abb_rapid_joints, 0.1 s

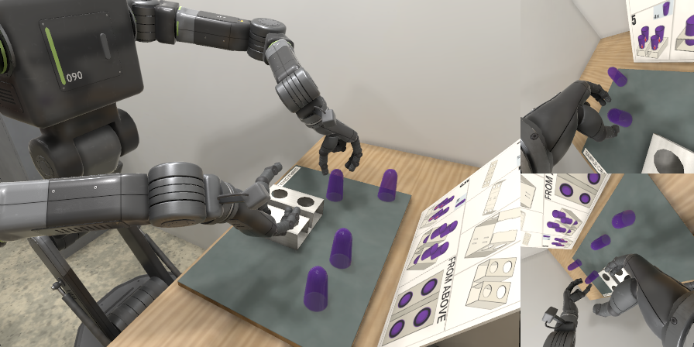R joints 63 34 -70 78 -71 47 -77, 559 -14 1023, -1 100 0, 35 0 -94, 72, tips 15 3 125, 23 90 125, 6 90 125, -10 40 66, -21 39 60. L joints 78 33 -91 84 44 -90 104, 571 237 947, 0 0 -100, -64 -77 0, 50, tips 15 -14 124, 23 -79 125, 6 -80 126, -9 -41 66, -21 -40 59. Torso joints 369. Base. Camera 789 -456 1359, -46 73 -52, 85 52 -3
T_ROB_R: MoveAbsJ [63.2,34.1,-70.1,78.0,-71.5,47.0,-77.2], vmax, fine, tool0;
T_ROB_R: g_MoveTo 71.7;
T_ROB_R: Set_thumb [15.0,3.4,124.6];
T_ROB_R: Set_index [23.4,90.2,125.4];
T_ROB_R: Set_middle [6.3,90.1,125.3];
T_ROB_R: Set_ring [-9.9,40.2,66.2];
T_ROB_R: Set_little [-21.2,39.0,59.8];
T_ROB_L: MoveAbsJ [78.1,33.2,-90.7,83.8,44.4,-90.4,104.1], vmax, fine, tool0;
T_ROB_L: g_MoveTo 50.3;
T_ROB_L: Set_thumb [15.2,-14.2,124.3];
T_ROB_L: Set_index [23.4,-79.3,125.2];
T_ROB_L: Set_middle [6.1,-79.5,125.5];
T_ROB_L: Set_ring [-9.5,-40.6,65.8];
T_ROB_L: Set_little [-21.4,-39.5,59.0];
Set_torso [369.5];
Set_base [0.0,0.0,0.0];

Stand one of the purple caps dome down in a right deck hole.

T_ROB_R: MoveAbsJ [63.4,34.1,-70.1,78.2,-71.5,47.0,-77.1], vmax, fine, tool0;
T_ROB_R: Set_thumb [15.1,3.3,124.5];
T_ROB_R: Set_index [23.4,90.4,125.4];
T_ROB_R: Set_middle [6.2,90.2,125.3];
T_ROB_R: Set_ring [-10.0,40.6,66.4];
T_ROB_R: Set_little [-20.5,39.0,59.9];
T_ROB_L: MoveAbsJ [77.2,32.5,-92.7,82.4,43.9,-88.1,105.7], vmax, fine, tool0;
T_ROB_L: Set_thumb [15.3,-14.7,124.3];
T_ROB_L: Set_index [23.4,-79.0,125.3];
T_ROB_L: Set_middle [6.1,-78.9,125.5];
T_ROB_L: Set_ring [-9.5,-40.6,65.9];
T_ROB_L: Set_little [-21.2,-39.5,59.0];
Set_torso [368.2];
Set_base [0.0,0.1,0.0];
